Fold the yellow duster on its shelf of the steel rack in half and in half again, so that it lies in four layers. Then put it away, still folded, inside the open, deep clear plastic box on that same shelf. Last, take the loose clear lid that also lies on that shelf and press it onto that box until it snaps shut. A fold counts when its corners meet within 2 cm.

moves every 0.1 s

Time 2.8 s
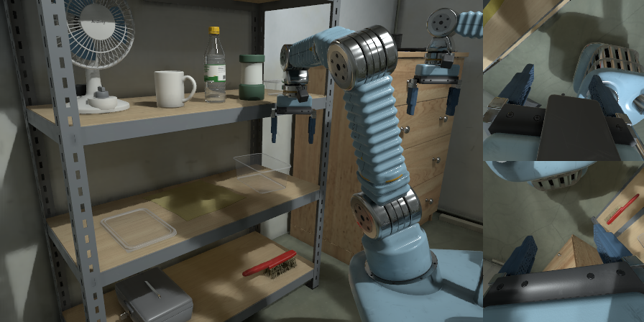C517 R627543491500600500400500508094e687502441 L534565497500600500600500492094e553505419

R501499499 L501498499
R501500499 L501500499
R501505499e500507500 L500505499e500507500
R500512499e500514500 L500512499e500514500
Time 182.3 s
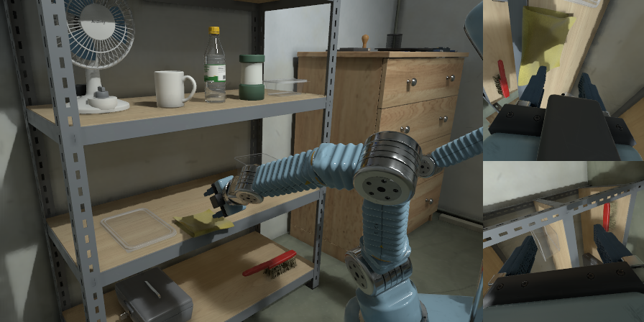C517 R601609537443547567531588464094e678539445 L478608481453551573463414536056e560549391

L519514463516511509500
L517523471516512511500
L515529478516513513500
L510522488511509509500
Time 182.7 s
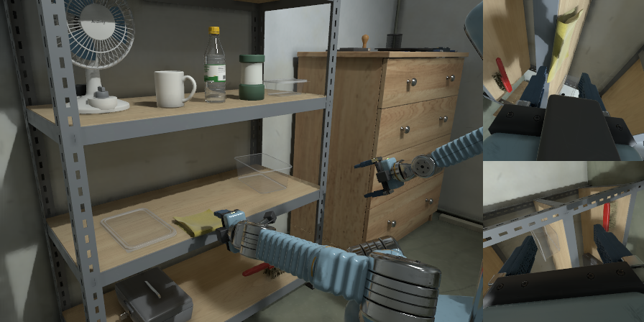C517 R601609537443547567531588464094e678539445 L484618470461525589483403519056e556585358

hold
hold
L500498500
hold
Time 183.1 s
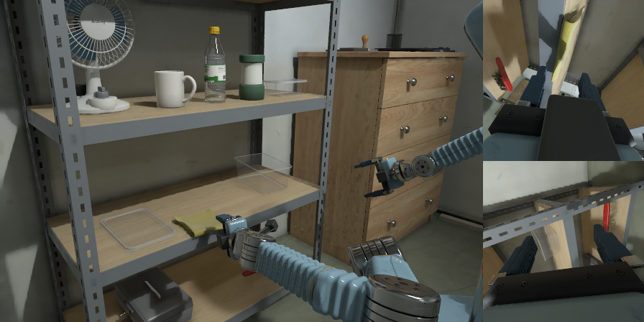C517 R601609537443547567531588464094e678539445 L485619470462523589484403519056e555593355

L499501505501500501500
L497506514502500502500
L495508520502500502500
L493504520502499501500
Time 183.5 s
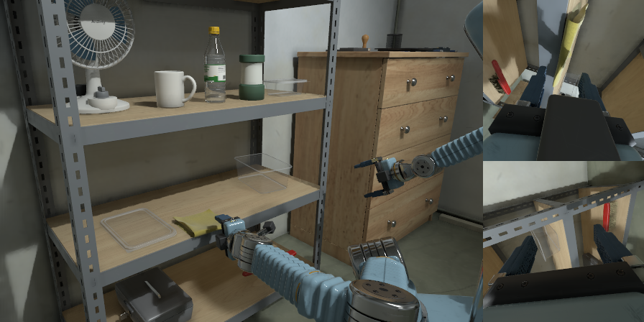C517 R601609537443547567531588464094e678539445 L483622476462521590486402516056e549596356

L492500518
L492499517
L494497513500500500488
L497494506
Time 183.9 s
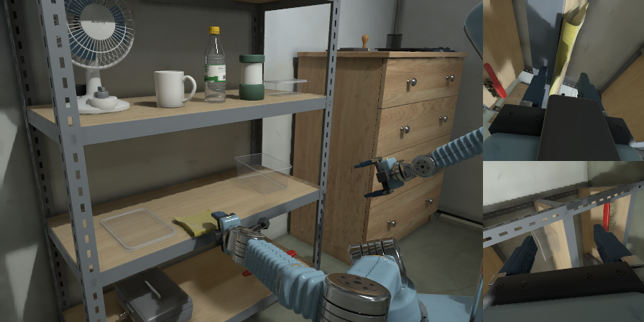C517 R601609537443547567531588464094e678539445 L480622482461520590486402516045e541596360

L500491500500500501482
L501490498
L500493500500500500490
L498497503
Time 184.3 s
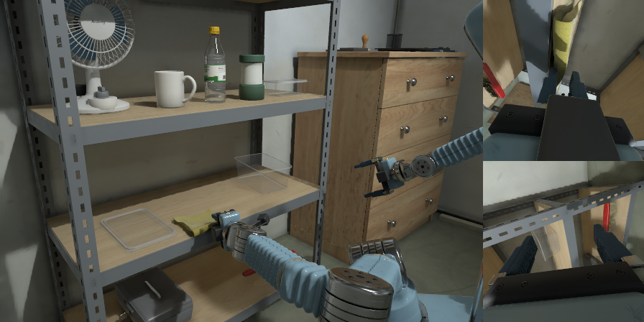C517 R602609537443547567531588464094e678539445 L480619482461520590486402516024e541594360

L497501504500500500476
L498502501
L500502499
L501502499
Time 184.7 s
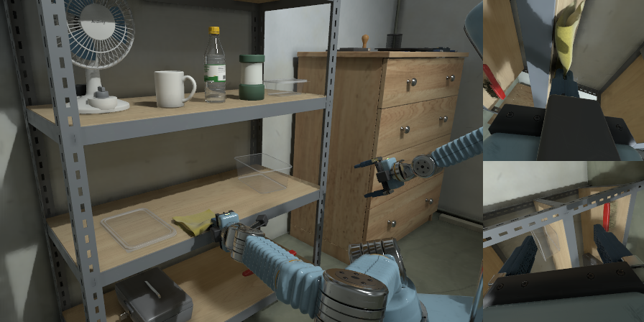C517 R601609537443547567531588464094e678539445 L479621483461520590486402516004e540595361

L501502499
L501501499
L501501499
L501500500
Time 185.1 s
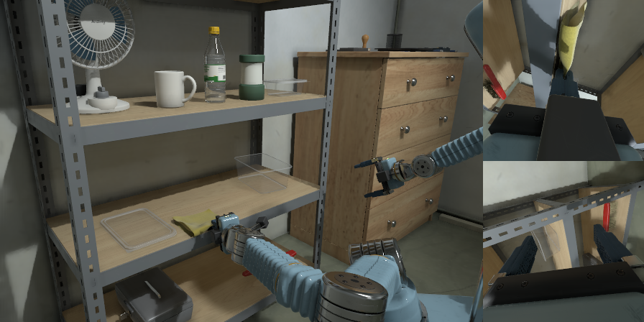C517 R601609537443547567531588464094e678539445 L479622482461520590486402516004e540596360

hold
hold
hold
L499489502
L498480504
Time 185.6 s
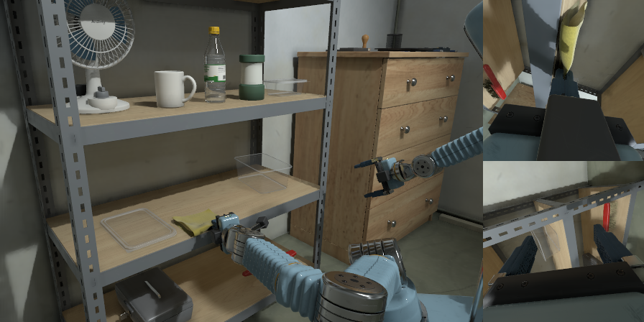C517 R601609537443547567531588464094e678539445 L479621483461520590486402516004e540595361

L497475505
L496475505500501501500
L495475507501501501500
L494476509501501501500
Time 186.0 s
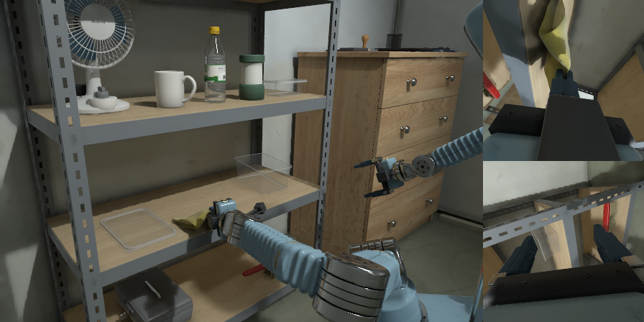C517 R601609537443547567531588464094e678539445 L477611485462520590487402516004e540588364

L494476512502502501500
L493475513502502502500
L492475514502502502500
L493475515502503502500
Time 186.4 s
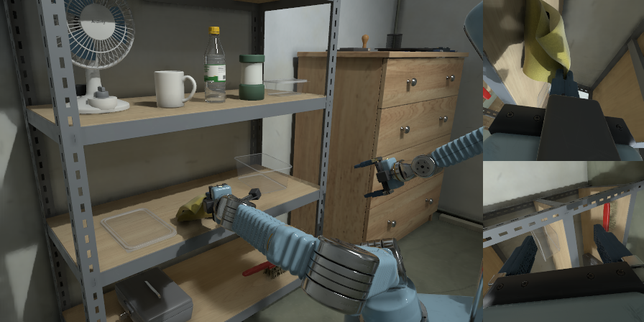C517 R601609537443547567531588464094e678539445 L474602490464517592489402514004e536584368

L494475517503503502500
L495476518503502502500
L498476521502502502500
L501475525502503502500
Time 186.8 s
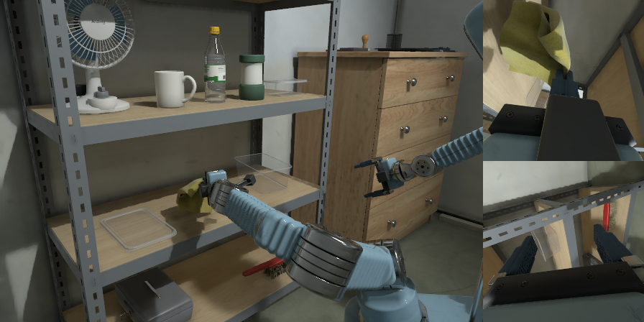C517 R601609537443547567531588464094e678539445 L472593498467514594492401511004e531581374

L504476529503503502500
L506476532503502502500
L507477532502502502500
L508477532502503501500
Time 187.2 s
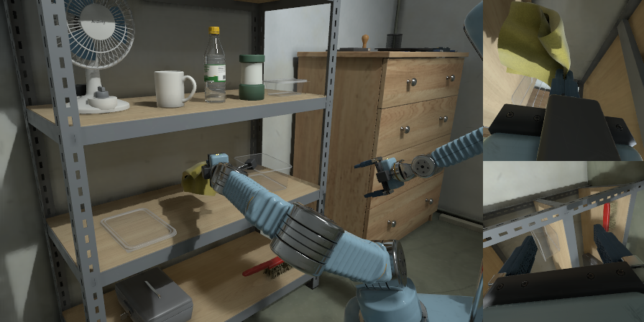C517 R601609537443547567531588464094e678539445 L474584511471510595495401509004e526576383

L506480532502502501500
L506482532502502501500
L506486532502502501500
L506489532
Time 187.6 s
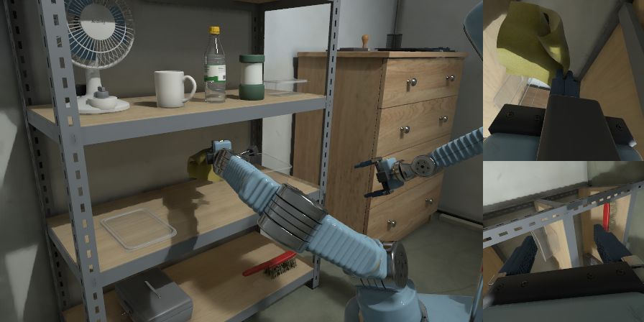C517 R601609537443547567531588464094e678539445 L477577525474508596496400507004e521572394

L505491532501501501500
L506493532
L505495531500501500500
L505495531500502500500
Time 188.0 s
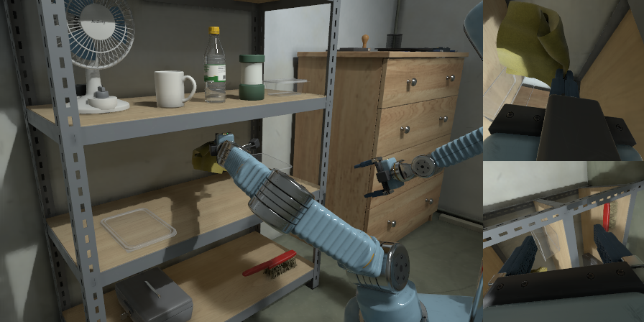C517 R601609537443547567531588464094e678539445 L478575538475507597496400506004e517569405

L505495531
L505495532500501501500
L505495531500501501500
L504495531500501500500
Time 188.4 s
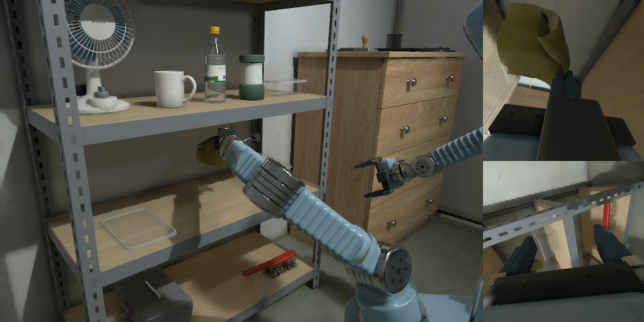C517 R601609537443547567531588464094e679539445 L480574552478507597497400506004e514567417

L505495531500501500500
L505495529500501500500
L503496518
L501497506
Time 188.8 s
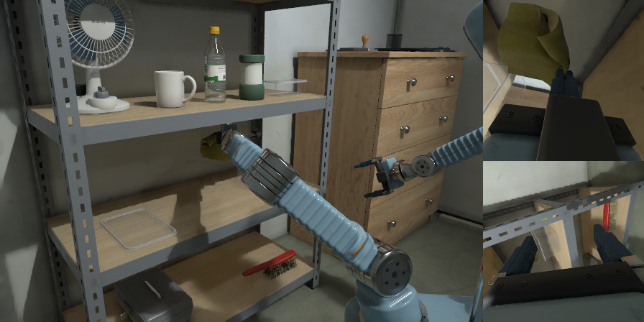C517 R601609537443547567531588464094e678539445 L482572563479507598497400507004e514566428

hold
hold
hold
hold
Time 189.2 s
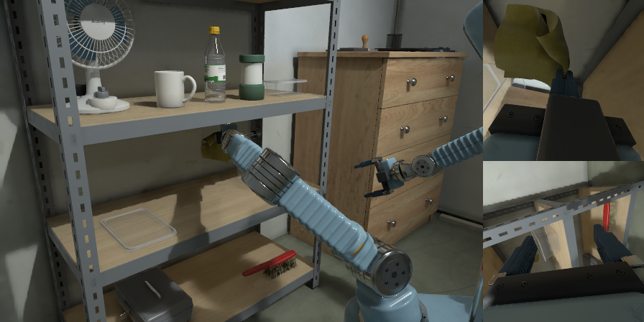C517 R601609537443547567531588464094e679539445 L482572563479507598497400507004e514566428

hold
hold
hold
hold
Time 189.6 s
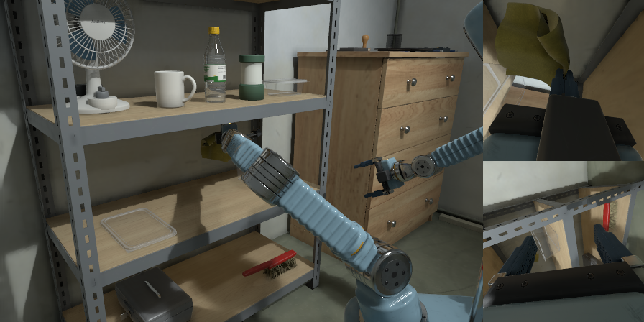C517 R601609537443547567531588464094e679539445 L482572563479507598497400507004e514566428

hold
hold
hold
hold
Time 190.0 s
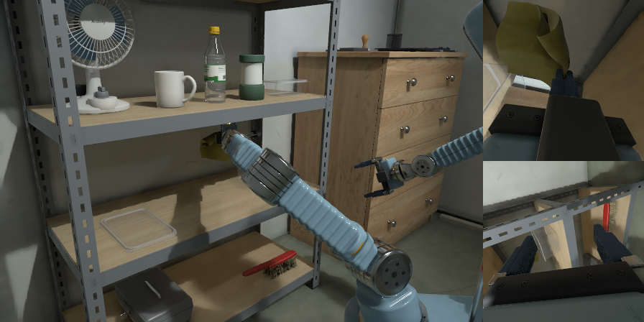C517 R601609537443547567531588464094e679539445 L482572563479507598497400507004e514566428

hold
hold
hold
hold
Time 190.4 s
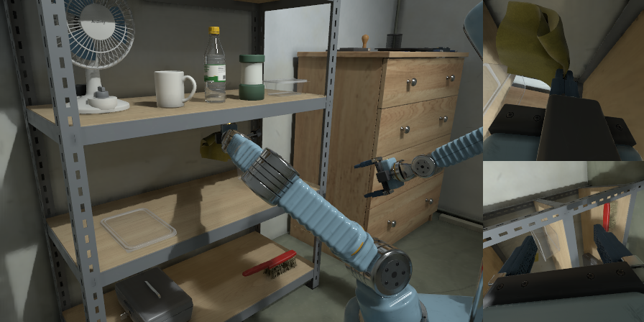C517 R601609537443547567531588464094e679539445 L482572563479507598497400507004e514566428

hold
hold
hold
hold
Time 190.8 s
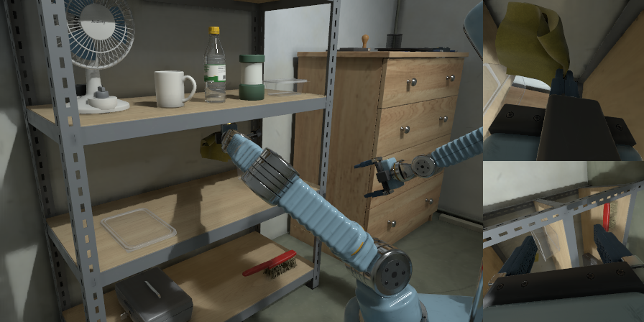C517 R601609537443547567531588464094e679539445 L482572563479507598497400507004e514566428

hold
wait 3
L509501480498501499500
L519505461495501497500
L524507451493501496500
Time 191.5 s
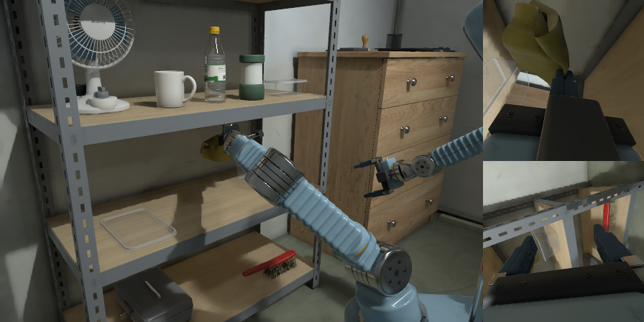C517 R601609537443547567531588464094e679539445 L485574555480510597495401510004e517563421

L525508452492502496500
L524508452492502496500
L525508451492502496500
L527509453491503495500
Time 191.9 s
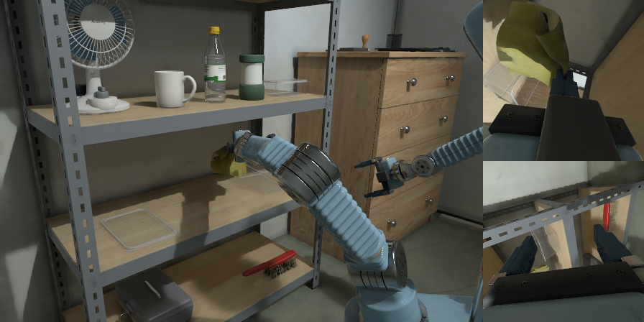C517 R601609537443547567531588464094e678539445 L495578536482522596490403520004e531557404

L529509454489503494500e541489468
L532510455486504494500
L534512456483505493500
L538514458480507492500
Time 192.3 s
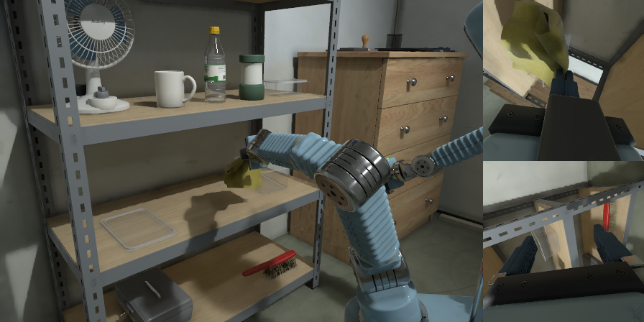C517 R601609537443547567531588464094e678539445 L507582518489540591483409538004e548552392

L540514458478507491500
L541514459477508491500
L540513460477508491500
L535512465477510493500
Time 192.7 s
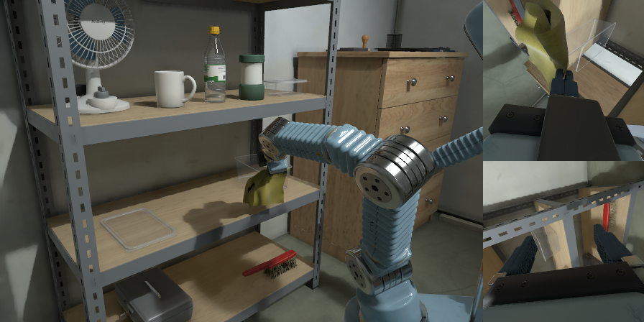C517 R601609537443547567531588464094e678539445 L523589501504566575479427565003e563550389

L528510471478513496500
L523510476479516498500
L518508481480517499500
L515507484481518500500
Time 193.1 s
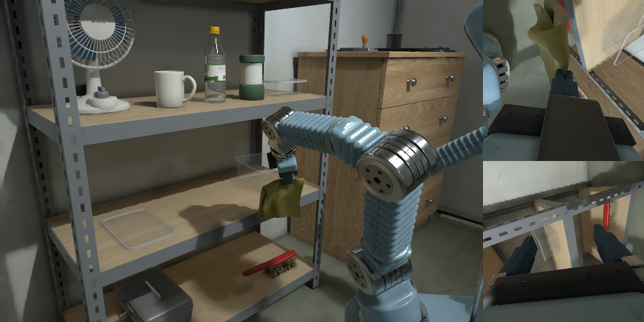C517 R601609537443547567531588464094e678539445 L532593491518584551492449586003e563547393

L513506486481519501500
L511505488482520501500
L509505489482521501500
L508505489482521502500
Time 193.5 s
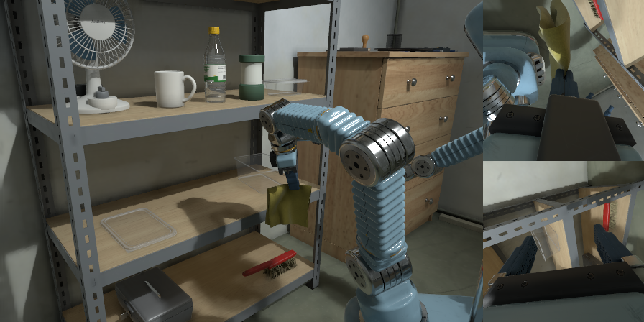C517 R601609537443547567531588464094e678539445 L537596486527594522517473595003e558544402

L508504489483520502500
L507504489483520502500
L506503490484519502500
L504501494489513501500
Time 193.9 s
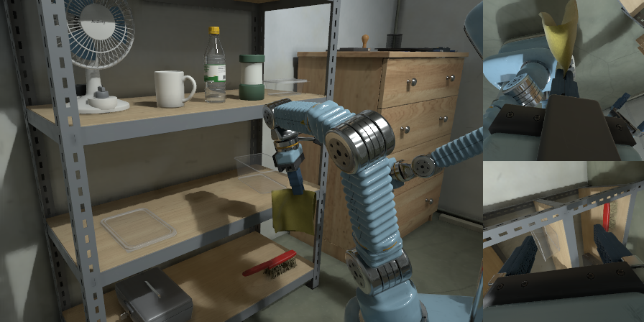C517 R601609537443547567531588464094e678539445 L539598482526596492544496590003e553542413

hold
hold
hold
hold
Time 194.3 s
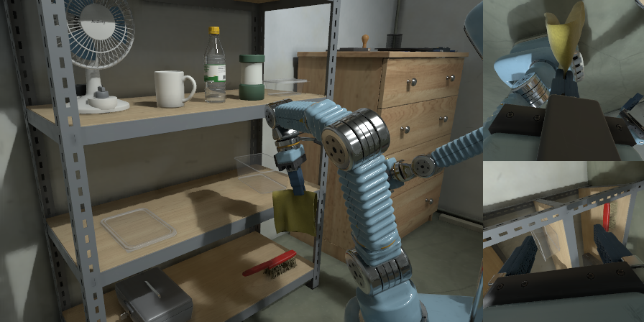C517 R601609537443547567531588464094e678539445 L540599482526596486548500588003e553542415

hold
hold
hold
hold
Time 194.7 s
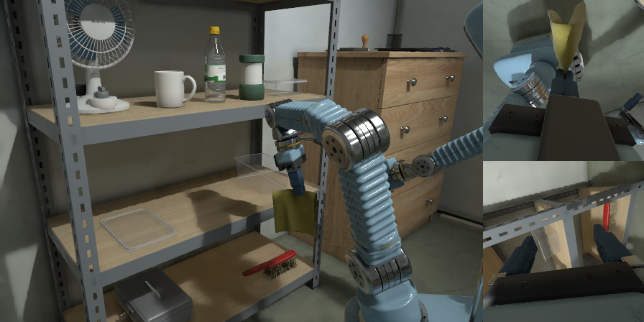C517 R601609537443547567531588464094e678539445 L540599482526596486548499588003e553542415

hold
hold
hold
hold
